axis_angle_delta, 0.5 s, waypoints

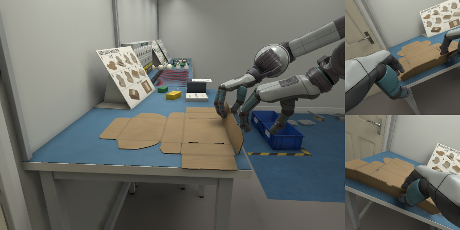R 721 -29 45, 19 24 -95, 98 -1 19, 0, tips 21 50 152, 29 67 152, 6 68 154. L 667 207 93, 16 -25 -96, -98 2 -17, 55, tips 21 -20 153, 30 -96 154, 6 -96 155. Base. Camera 870 829 332, 6 -94 -32, -100 -7 0

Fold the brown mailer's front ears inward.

right position: 0.0 -0.1 -0.1; rotation: -0.27 0.37 -0.89 0.2; thumb: 0.3 2.1 -0.9; index: 0.0 -1.2 -0.5; middle: 0.1 -1.0 -0.5
left position: 2.1 0.2 -6.1; rotation: -0.03 -0.77 0.64 1.9; gripper: 5.5; thumb: 0.0 0.0 0.0; index: 0.0 0.0 0.0; middle: 0.0 0.0 0.0
base: 0.0 0.0 0.0
